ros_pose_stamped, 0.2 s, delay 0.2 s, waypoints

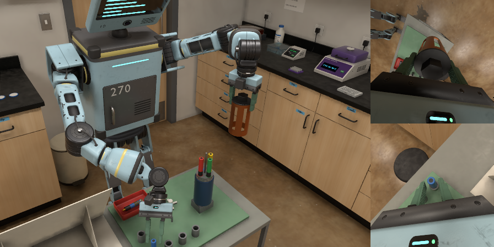R 640 -219 99, 52 -42 -74, -61 -79 1, 32. L 543 229 445, 0 1 -100, 96 29 0, 75. Base. Camera 1243 -558 978, -68 51 -52, 58 81 3
right_pose: {position: {x: 0.6402, y: -0.2195, z: 0.0991}, orientation: {x: 0.884, y: -0.301, z: 0.336, w: 0.123}}
right_gripper: {position: 0.0316}
left_pose: {position: {x: 0.5427, y: 0.2286, z: 0.4445}, orientation: {x: -0.595, y: -0.804, z: -0.004, w: 0.002}}
left_gripper: {position: 0.0754}
base: {forward: 0.0000, left: 0.0000, turn_left: 0.000}

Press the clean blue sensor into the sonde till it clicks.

right_pose: {position: {x: 0.6463, y: -0.2251, z: 0.0906}, orientation: {x: 0.884, y: -0.300, z: 0.337, w: 0.122}}
left_pose: {position: {x: 0.5424, y: 0.2283, z: 0.4460}, orientation: {x: -0.595, y: -0.804, z: -0.004, w: 0.002}}
left_gripper: {position: 0.0618}
base: {forward: -0.0002, left: 0.0002, turn_left: 0.000}
